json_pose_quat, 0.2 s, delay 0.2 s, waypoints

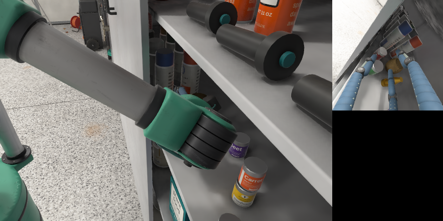R 451 458 116, -52 75 -41, -23 33 91, 69. Camera 680 -43 491, -38 72 -58, 88 48 2
{"arm": {"position": [0.451, 0.458, 0.116], "rotation": [0.161, 0.251, -0.800, -0.521], "gripper": 0.069}}

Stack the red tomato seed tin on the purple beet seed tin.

{"arm": {"position": [0.433, 0.480, 0.112], "rotation": [0.180, 0.278, -0.791, -0.515]}}
